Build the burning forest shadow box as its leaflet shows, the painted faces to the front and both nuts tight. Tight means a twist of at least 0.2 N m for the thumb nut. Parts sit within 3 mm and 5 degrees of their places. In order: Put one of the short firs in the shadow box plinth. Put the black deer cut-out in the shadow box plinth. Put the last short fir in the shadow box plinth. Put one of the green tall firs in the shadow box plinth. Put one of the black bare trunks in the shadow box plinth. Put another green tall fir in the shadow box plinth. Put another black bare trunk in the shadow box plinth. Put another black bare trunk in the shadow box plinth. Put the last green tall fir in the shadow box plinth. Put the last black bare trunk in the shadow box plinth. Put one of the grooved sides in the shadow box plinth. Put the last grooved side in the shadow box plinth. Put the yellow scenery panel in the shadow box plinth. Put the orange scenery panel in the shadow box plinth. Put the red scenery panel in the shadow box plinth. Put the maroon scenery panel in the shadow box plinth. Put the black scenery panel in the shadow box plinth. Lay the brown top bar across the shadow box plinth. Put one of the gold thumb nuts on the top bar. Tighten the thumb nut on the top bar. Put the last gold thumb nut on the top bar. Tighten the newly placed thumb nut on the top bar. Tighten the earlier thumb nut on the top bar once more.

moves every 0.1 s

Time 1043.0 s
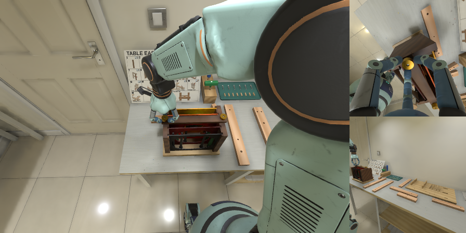C557 R491628331499600500583500555028t500479647i520512647m482511647e532516273

Rt500505500i495497500m505497500
Rt500505500m505497500
Rt500500499m501500500
Rt500507496i491495495m509495495
R500500501t500514493i483490490m517490490
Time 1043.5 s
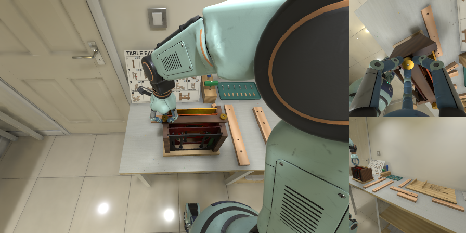C557 R491628331499600500583500555022t500480647i517510647m484509647e532516273

Rt500519491i478487486m523487485
Ri479488487
Rm522488486
R500499500500502500500t500517492
R500499500500504500500
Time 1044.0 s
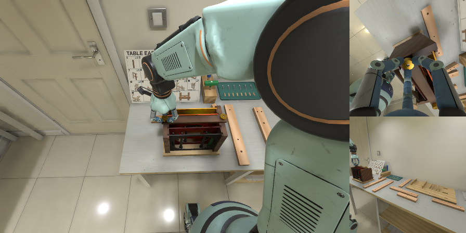C557 R491628331499600500584501554020t500482646i516509646m485509646e532516273

R500499500500505500500t500514493i482490490m518489489
R500499500500505500500t500512495i485492492m515491491
R500499500500506500500m515490491
R500499500500506500500
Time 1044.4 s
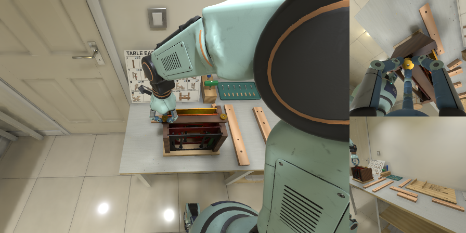C557 R491628331499600500587501549020t500482646i516508646m485510647e532516273

R500500500500505500500i484493492
R500500500500505500500t500513494i483493491m515488490
R500499500500506500500t500515493i481493490m517487489
R500499500500506500500t500516492i478492488m519485487
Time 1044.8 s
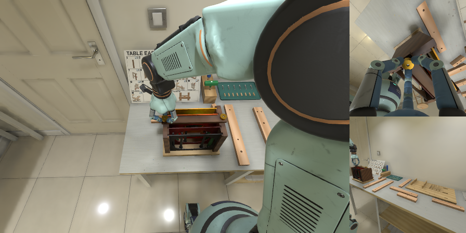C557 R491628331499600500591501541020t500482646i517507646m485510646e532516273

R500500500500505500500t500517491i477492487m520484486
R500500500500505500500
R500500500500506500500t500516492i477493487
R500500500500506500500
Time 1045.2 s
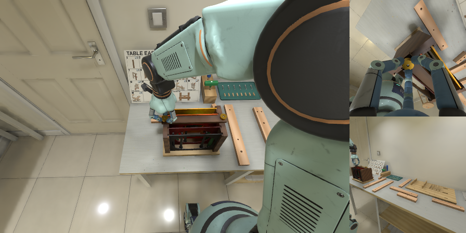C557 R491628331499600500594501533019t500483646i517507646m486511646e532516273

R501500499500505500500m519482486
R501499499500505500500i476495487
R501499500500506500500
R501500500500506500500i475496487m518481486
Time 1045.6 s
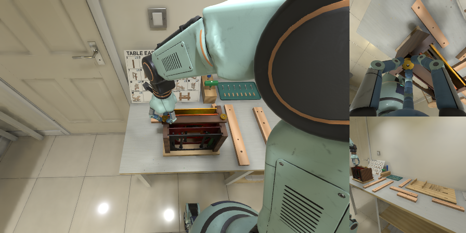C557 R491628331499600500597501525019t500483646i517506646m486511646e532516273

R501500500500504500500
R501499500500503500500i475498488m517480486
hold
R501500499500502500500i474499488m516479486
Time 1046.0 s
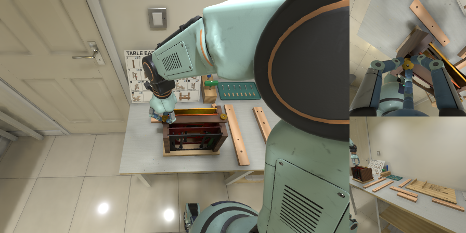C557 R491628331499600500598501522019t500483646i517506646m486511646e533516273

R501500499500503500500
Ri474500487m516478486
R501499500500502500500
R501499500500503500500i473501488m516477486
